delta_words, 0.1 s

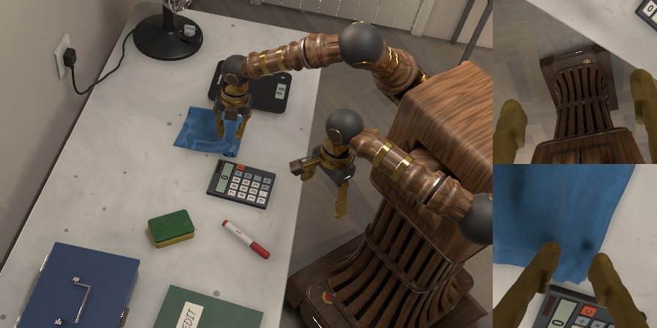R 71 1174 1077, 0 100 0, 99 0 -13, 30. L 267 1046 797, 0 100 0, -57 0 82, 100. Camera 1965, 7 77 64, 100 -10 0

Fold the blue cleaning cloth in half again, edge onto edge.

R left 2 down 4 near 1 tipaway 0 L right 0 tipaway 0
